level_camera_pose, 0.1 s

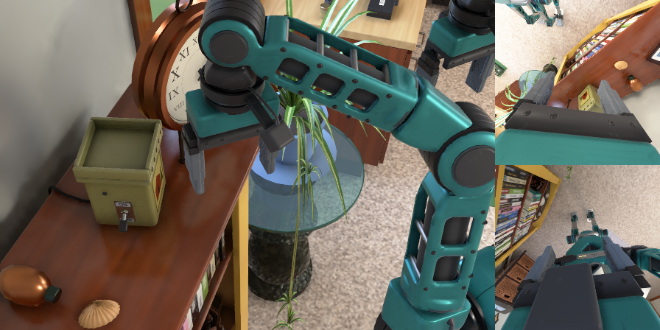R 298 558 645, 0 100 0, 90 0 45, 94. L -18 540 474, -2 100 -1, -93 -2 -37, 83. Camera 788, 0 75 67, 100 0 0
R574640411500600500590500545094 L496635369498600499407498463083

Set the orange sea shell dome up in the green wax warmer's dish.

L488638366495600497403495478062
